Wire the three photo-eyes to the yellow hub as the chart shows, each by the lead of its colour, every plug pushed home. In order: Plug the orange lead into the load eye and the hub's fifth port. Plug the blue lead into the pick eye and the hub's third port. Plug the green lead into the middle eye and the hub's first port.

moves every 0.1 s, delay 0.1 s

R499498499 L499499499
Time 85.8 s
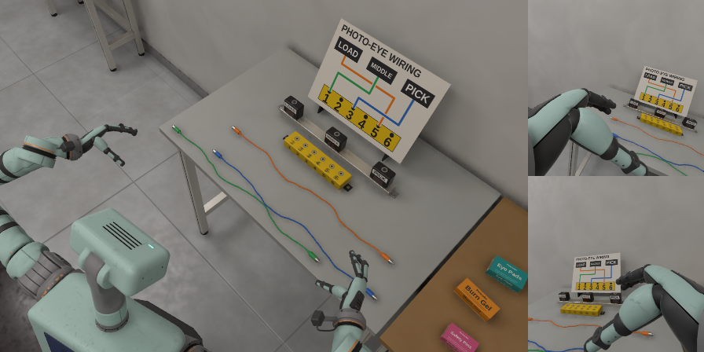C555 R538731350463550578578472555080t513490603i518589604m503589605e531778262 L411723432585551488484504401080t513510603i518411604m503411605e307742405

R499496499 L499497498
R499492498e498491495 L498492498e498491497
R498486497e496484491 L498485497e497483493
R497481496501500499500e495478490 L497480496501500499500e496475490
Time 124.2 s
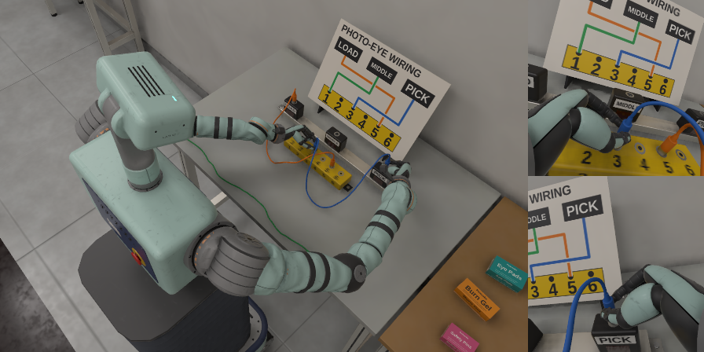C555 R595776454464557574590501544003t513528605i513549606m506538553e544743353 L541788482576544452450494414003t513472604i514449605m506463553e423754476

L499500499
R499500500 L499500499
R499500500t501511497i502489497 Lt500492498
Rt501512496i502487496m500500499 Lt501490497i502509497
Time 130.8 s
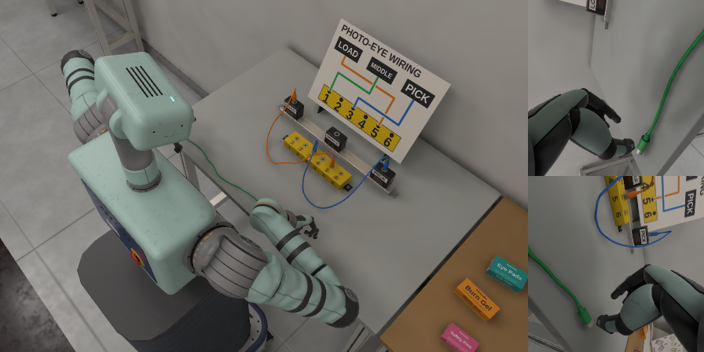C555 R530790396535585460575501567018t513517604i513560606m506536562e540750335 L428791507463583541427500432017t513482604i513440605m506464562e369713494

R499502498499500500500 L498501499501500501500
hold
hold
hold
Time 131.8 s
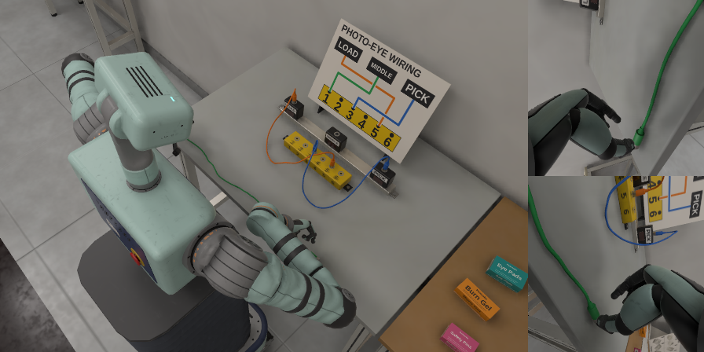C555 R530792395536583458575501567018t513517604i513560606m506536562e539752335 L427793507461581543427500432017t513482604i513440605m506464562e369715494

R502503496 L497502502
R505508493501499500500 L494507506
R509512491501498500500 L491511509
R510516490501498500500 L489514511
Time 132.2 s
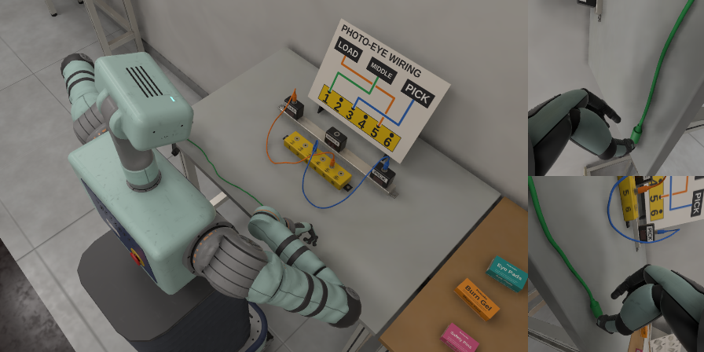C555 R531795393536584459574501568018t513517604i513560606m506536562e541749335 L425795509461581543427500432017t513482604i513440605m506464562e368715494

R507514492 L491513508
R503510495e504495501 L495510503
R500506497500500500500e502497503 L499506500
R500503499 L500503499
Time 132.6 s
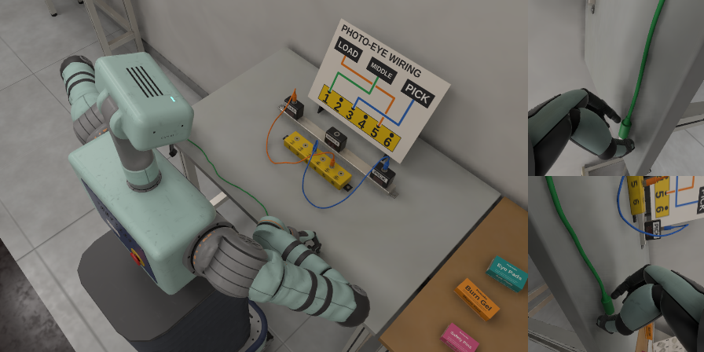C555 R534801390537584460573500569018t513517604i513560606m506536562e545744334 L422801513461581543427500432017t513482604i513440605m506464562e367716493

R500501499
Rt501501500 Li500499500
hold
Ri501500499 Lt501501501
Rt501503500i501496499 Lt501499501i500502501
Rt501505500i501494500 Lt501496500i500504500
Ri500496500 L500500499t501495500i500505500
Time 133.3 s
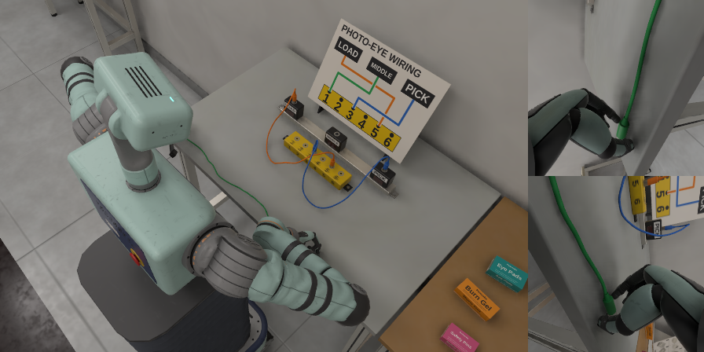C555 R534801390537584460573500568017t512518604i513560605m506536562e545744334 L422801512461581543427501432017t512481605i512440606m506464562e368717493

Rt501505500i500496500 Lt501494500i501507500
Rt501505500i500494500
Lt501495500i501507500
Rt501505500i501494500 Lt501495500i501509499
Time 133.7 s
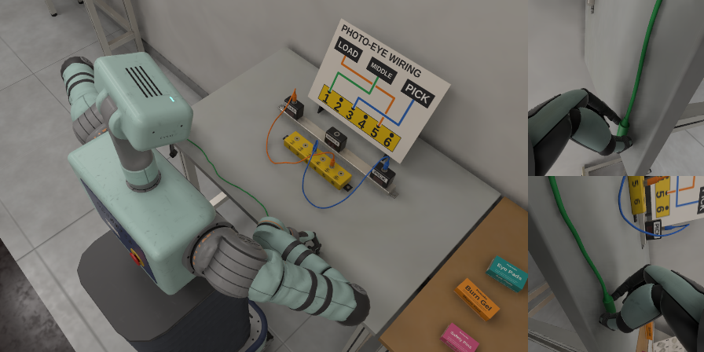C555 R534801390538584460573500569011t512523604i512557606m506536562e545744334 L422801513461581543426501432010t512476605i512443606m506464562e368717493

Rt501504500i501492499 Lt501495500i501509499
Rt501504500i501491499 Lt500495500i501509499
Rt501505500 Lt500495500i501508500
Ri501492499 Lt501499499i501506499
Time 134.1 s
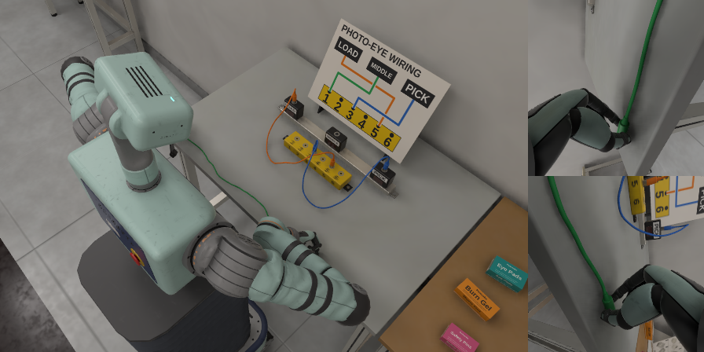C555 R534801390538584460573500569005t512527605i513553606m506536562e545744334 L422801513461581544426501432004t512472605i513447607m506464562e368717493

Rt500501500 Lt501495498i501509497m500500499
Rt501504499i502492498 Lt502490496i503513494m500500497
Rt501509497i502487496m500500498 Lt502487496i503516494
Rt502512495i503484494m500500497 Lm500500497
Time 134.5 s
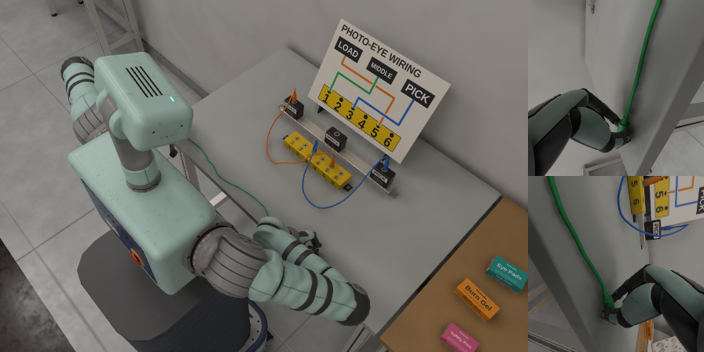C555 R534801390538584460573500569003t512528605i513552606m506536562e545744334 L422801513461581544426501432002t513471604i513449606m506464561e368717493

R499500499t502514495i503483493 L499500498t501486495i503517494m500500497
R498494500502500502500t501514495i503481493m500500497 L500494497497499499500t501485495i503518493
R496486502504501504500m500500497 L502486496495499496500i503519493m500500497
R497477507507502506500t501513496i502485495 L508476495494499493500t501487495i502516494
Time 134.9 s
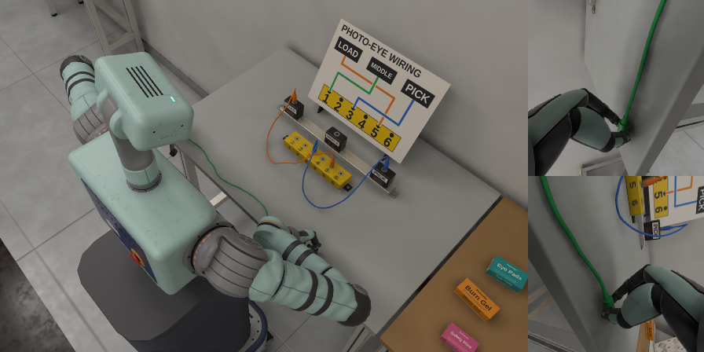C555 R533800391536585462573500568002t513529604i513550606m506537558e545743334 L423800512462583541427500432001t512471604i513450606m506463558e367716493

R498472513510502507500t501509497i502490497m500500497 L514471493492498490500t501491497i502511496m500500497
R503473522513502508500t501507498i501492498e512482505 L525474491491498488500t501492498i502510497
R508478531514503510500m500500498 L535478491490498487500t501489497i502511496m500500498
R511481537514503511500i501492497m500500498 L540481491489497486500t501491497i501509497m500499498
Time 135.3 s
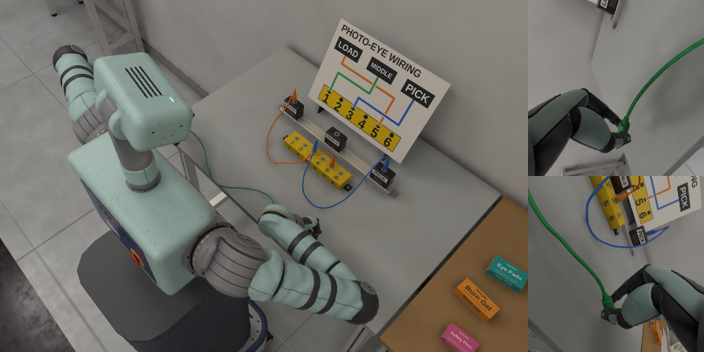C555 R534789399525594476575497566003t512528604i513550606m506537555e549738334 L431790509475592529429503430003t512472605i513450606m506463555e366707493

R512481538515502510500t501509497i502490496m500501498 L540483491488497486500t502489496i502511496e512499506
R512482538515502510500t501511497i502488496 L540483492489498486500t502487496i502512496e513498507
R511483537515503510500t501513496i502487496 L540483491489498485500t502485495i502514495
R510484537516503510500t501515495i502486495 L540484490489498485500t502484494i502515494
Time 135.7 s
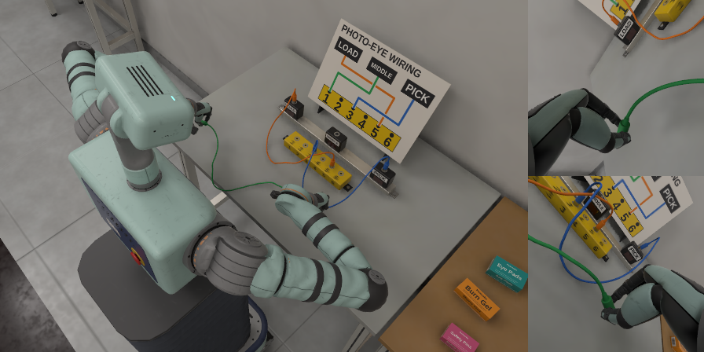C555 R539782417509600496579496561003t512528604i513550606m506538553e553732338 L450783505494599512433505426003t512472604i513450606m506462553e371706496

R510484537516502510500t502516494i503484493 L540484490489498486500t502483494i503517493
R510483537515502510500t502516494i503483493 L540484490489497486500
R511483537515502510500e502496511 L539485490489497486500
R511484537515503510500i503484494 L539486491489498485500
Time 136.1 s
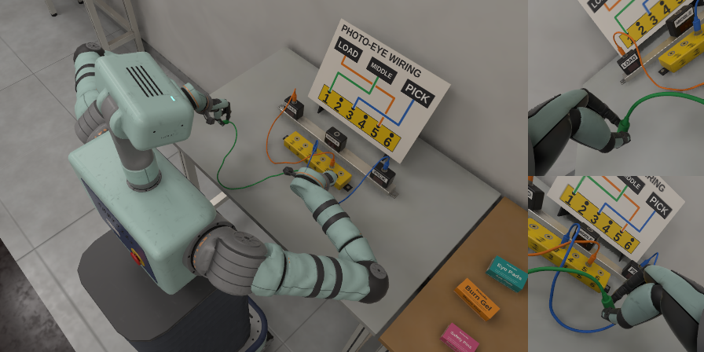C555 R543775435494598518582495557002t512529604i513550606m506538553e553730342 L469777500515599494437505422002t512471604i513450606m506462553e377710498

R511484537516503510500 L540485491489498485500
R511485538516503510500 L540485491489497486500
R511485537515503510500 L540484491490497486500e521514502
R511485537515503510500 L541483492490498485500e522514501
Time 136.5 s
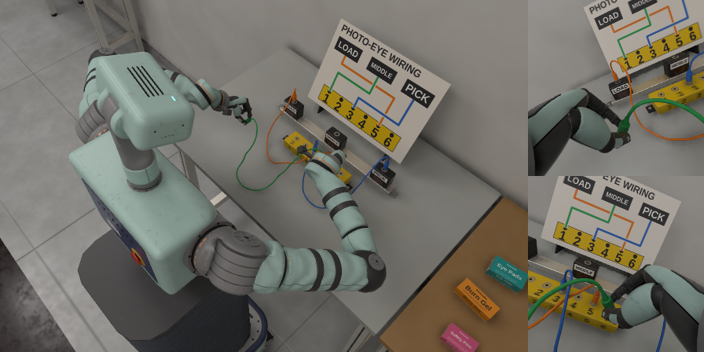C555 R547768453480589540585495552002t512529604i514550606m506538553e553730348 L488771496536591479441504419002t512471604i513450606m506462553e385716500

R511485538516503510500 L541484492489498485500e523516500
R511488538516503510500 L540489493489497486500
R512493538515503510500 L539497495490497486500
R514499536514503509500t504516494 L537510501491497486500
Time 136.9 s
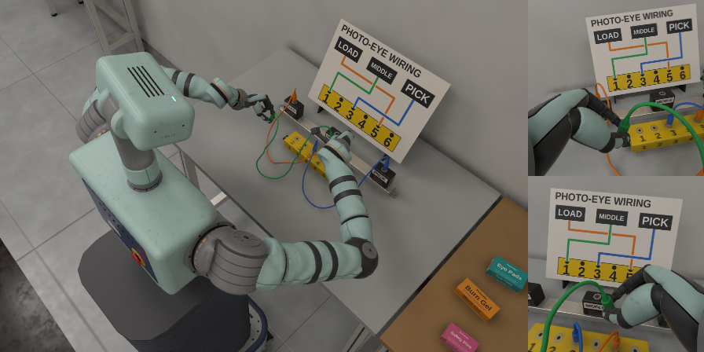C555 R553762471469574560588498548002t512529604i514550606m506538553e550733357 L507765492555577466445502416002t512471604i513450606m506462553e395723500

R514506533513503508500 L534522507491498487500
R514511531512502507500 L531529509492498489500
R513515528510502507500e485501530 L528531509493498490500
R509519518507502504500e486501524 L518530506496498493500
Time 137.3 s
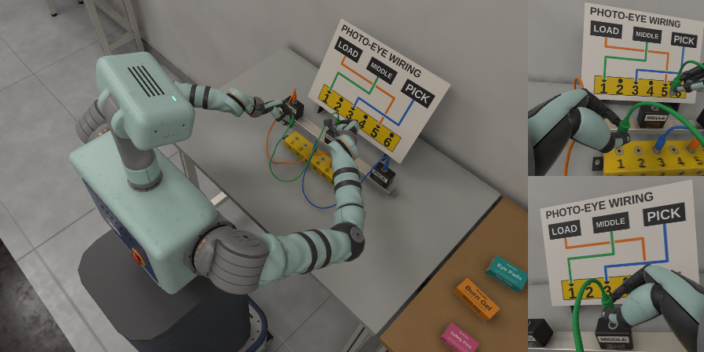C555 R559765486463557573589500546002t513529604i514550606m506538553e545735369 L523775495568560458448500415002t512471604i513450606m506462553e406736494

R505522507504502502500 L507527502498498497500
R501519501 L501520500
R499513499t503513496i501486495m500500499 L500513499
R499506499t503512496i501487495 L499507499501500500500t502486495i502515494
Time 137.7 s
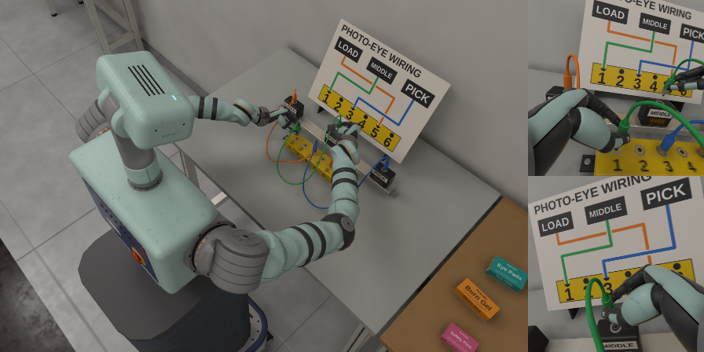C555 R561773490462552576590501544002t513529604i514550606m506538553e540737375 L527785496571556457449499414002t512471604i513450606m506462553e412743489

Rt503507498i500492497 Lt502491498i502510497
Lt502492498i502509497
Rt501507498m500500501
Ri501492498 Li501509497
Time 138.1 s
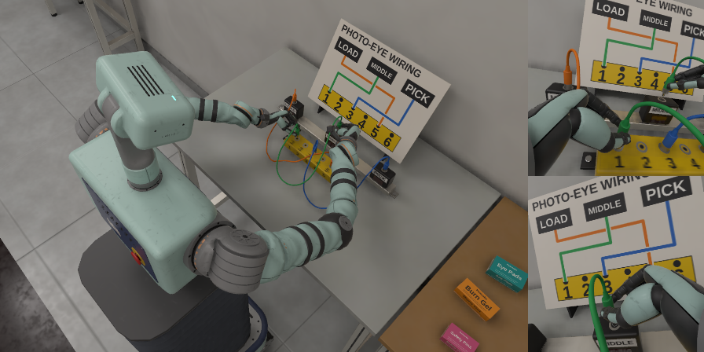C555 R561774491462552576590501544003t514528604i513550606m506538552e539737376 L527786496571556457449499414003t512472605i514450606m506462553e412744488

hold
hold
hold
L500498499
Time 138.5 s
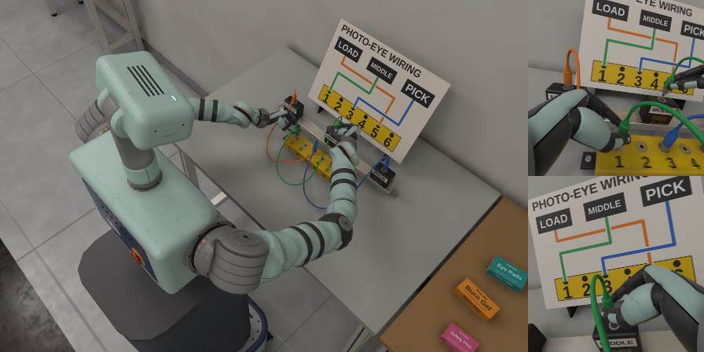C555 R561774490462553576590501544003t514528604i513551606m506538553e539737376 L527786496571556457449500414003t512472605i513450606m506462553e412745488

hold
hold
R498500498500500498500 L500499499499500501500
R497501498499500496500 L501499500497500502500
R497501498499500495500 L501500500496500503500
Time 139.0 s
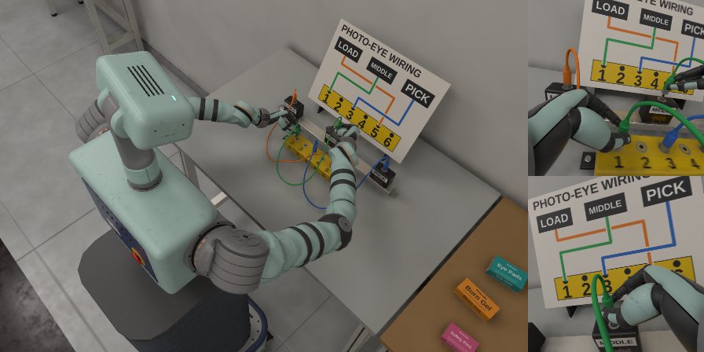C555 R561775490463554576590499544003t514528604i513551606m506538553e539738376 L527787496571556457449498414003t512472605i513450606m506462553e412744488

R498502498500500495500 L501501500496500503500
R499502498500500497500 L500502501
R499503498 L500502500499500501500
R499502498t499508498 L499502499
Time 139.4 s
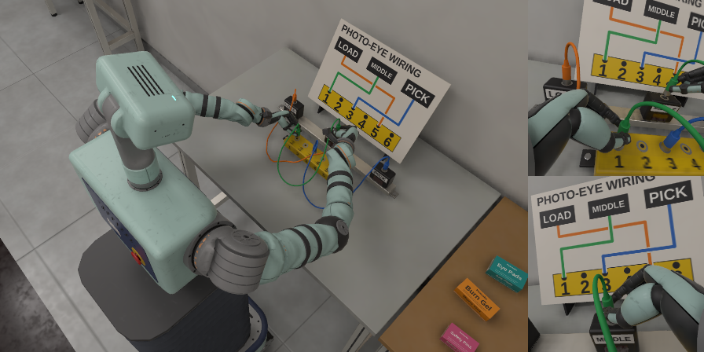C555 R561777490466556576590495544003t514528604i513551606m506538553e537740376 L528788497569556454449492414003t512472605i513450606m506462553e415741490

R499501498 L499501499
R499500499t500509497i502490497
Rt500511496i502488496
Rt500512496i502487495
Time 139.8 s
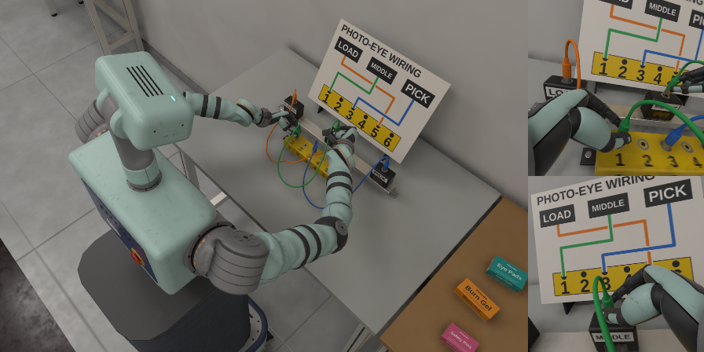C555 R560777490466556576590494544003t513529604i513551606m506538553e537741376 L527789497569556454449492414003t513473605i513451606m506462553e415741490

Rt500514495i502485494m500500499
Rt501517494i503483493 Lt501490497i501510497m500500501
R500500499t502525489i505475488 Lt501484494i502515494
R500500500t503528487i506472486 L499500499t502477491i504522490
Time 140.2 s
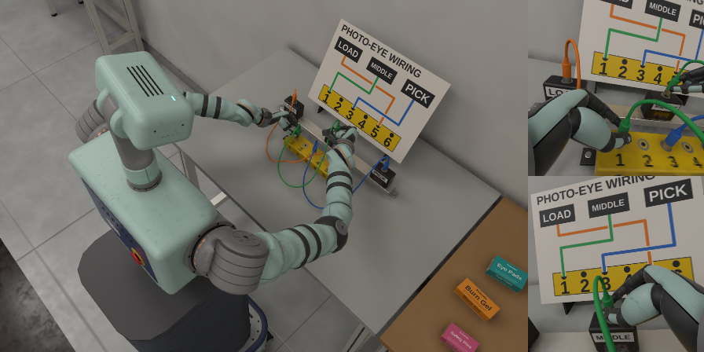C555 R561777490466556576590495544002t513529604i513550605m506538553e537741376 L527789497569556454449492414003t513472605i513451606m506462553e415741490

R500501500t503528486
R499502500 L499501498i504522490m500500499
R499503499t502528486i506472485 L500503498t503475489i505525488
R500505499 L500504499t503472487i505527486
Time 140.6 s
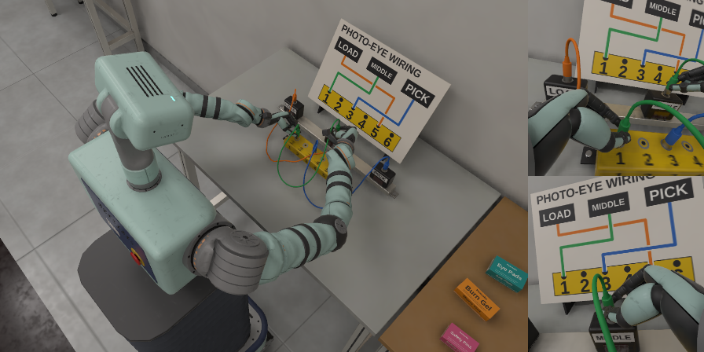C555 R560778490466556576590494544001t514530604i513550606m506538552e537740377 L527789497569556454449492414002t513471604i514451606m506462553e415741490

R500506499 L500506499t504471486i505528484
R500508499 L500507499
R500509499 L500508499
R500509500 L500509499
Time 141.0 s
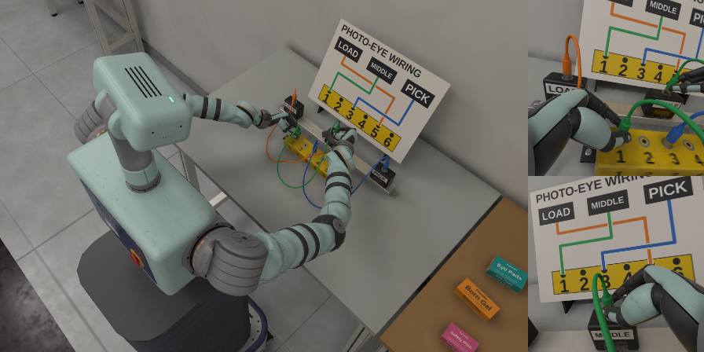C555 R561779490466556576590494544001t514530604i513550606m506538552e536740377 L527790497569556454449492414002t514471604i514451605m506462553e416742489

R499507500 L500508499
Rt500526487
R500507500499500500500
hold
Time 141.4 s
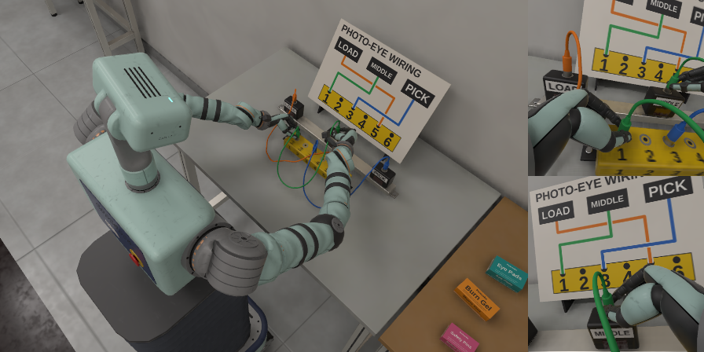C555 R560780490466555576590494544001t515531604i513550606m506538552e535741378 L527791497569556454449492414002t514471604i514451605m506462553e416742489

Rt501526487
hold
R500506500 L501505499
R499503500 L501502499
R500499500 L501499499
R500497500 L501497499
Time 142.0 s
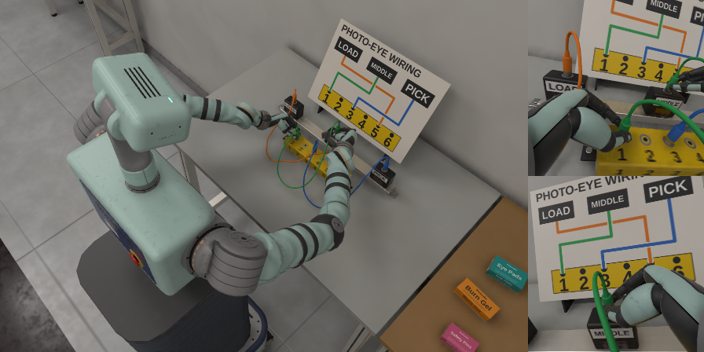C555 R561780490467556576590494544001t516531604i513550606m506538552e535741378 L527791497569556454449492414002t514471604i514451605m506462553e416742489

R500495500 L500496499
L500496499
hold
hold
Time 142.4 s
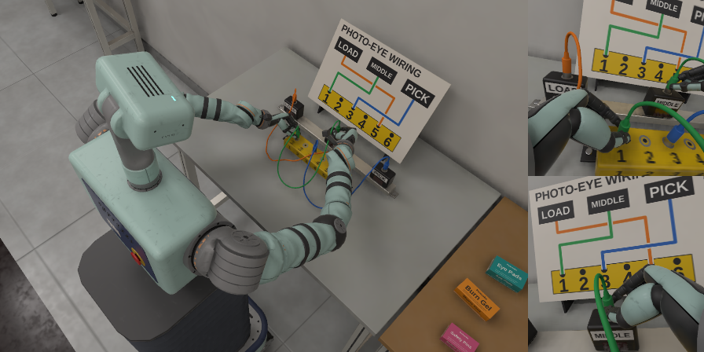C555 R561779490466556576590495544001t514530604i513550606m506538552e536741377 L527791497568556454449492414002t512472604i514452605m506462553e415742489

Rt503523490i505475488 L500498499i505528485
R499498499t501510497i502489497 Lt503477490i504522489m500500501
R499497498t500499500i500501500 L499498499t502493497i501506497m499500503
R500495496t500499500 L497497501t501507500i499491500m499501508
R503492491t500498500i500501500 L492493504t501510500i499488500m500501505
